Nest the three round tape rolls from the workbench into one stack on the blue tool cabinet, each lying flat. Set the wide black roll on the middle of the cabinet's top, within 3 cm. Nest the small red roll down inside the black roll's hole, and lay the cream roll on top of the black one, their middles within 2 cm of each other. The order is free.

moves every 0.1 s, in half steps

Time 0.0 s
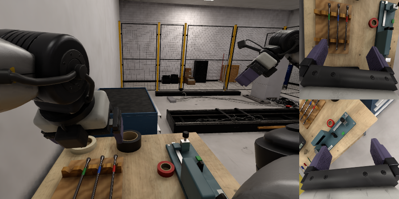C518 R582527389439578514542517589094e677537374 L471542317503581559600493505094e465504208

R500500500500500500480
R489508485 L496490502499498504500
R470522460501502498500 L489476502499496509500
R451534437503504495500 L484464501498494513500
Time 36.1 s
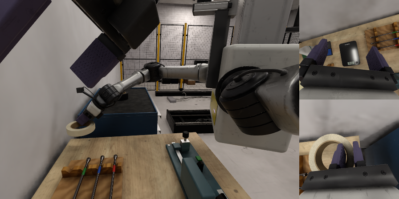C518 R419578408427567487482500598021e503529476 L474504285432572486519536592094e566483238

R512490568500508500500
R517488598500512500500
R517484605500514500500e544484567
R518488606499516498500e547484566
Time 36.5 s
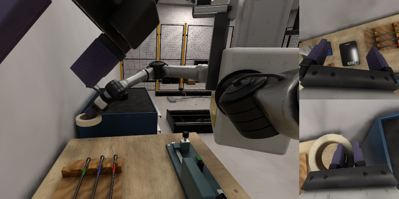C518 R423575428426567493491500600021e510527488 L474504285432572486519536592094e566485238

R520488608500518500500e548488561
R521488611500520500500e552492560
R520488612500520500500e551490554
R519486610500520500500e553490551
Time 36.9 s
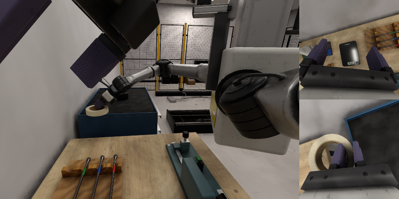C518 R427573451425567504505500600021e521525500 L474505285432572486519536592094e566485238

R519488610500522500500e551490545
R521486610500524500500
R519488610500524500500
R521486610500522500500
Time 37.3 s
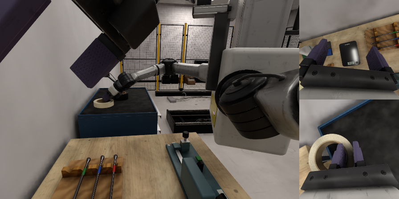C518 R431570474427567516521500598021e531524509 L474504284432572486519536592094e566485238

R521488611500522500500e545492530
R521486611500524500500e544486527
R521486610500524500500
R521486611500522500500
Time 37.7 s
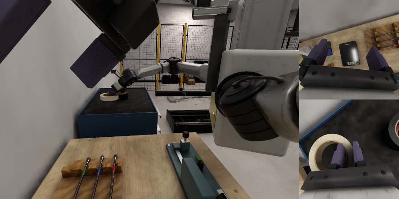C518 R436567497431567528537500593021e541522515 L474504285432572486519536592094e566485238

R521486611500522500500
R521488611500522500500e534496517
R521490610500520500500e531492514
R521494610500518500500e526496512
